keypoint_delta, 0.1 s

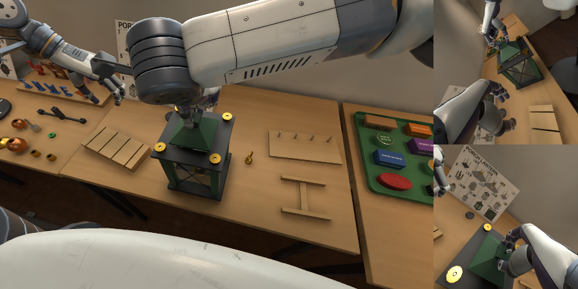R -52 317 299, -2 100 1, 23 0 97, 26, tips 15 25 124, 24 66 126, 6 66 125, -10 43 56, -22 42 51. L -293 344 386, 0 100 0, -100 0 -1, 44, tips 15 -17 124, 24 -77 125, 6 -76 125, -10 -40 66, -21 -39 59. Base. Head 14 55. Camera 1347, 0 82 57, 100 0 0

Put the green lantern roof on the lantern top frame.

R500503500504500517496500483t503525492i498487496m500488495r500499500l501500500 L500500500505500500496500499t500500500i500500500m500500500r500500500l500500500 B500500500
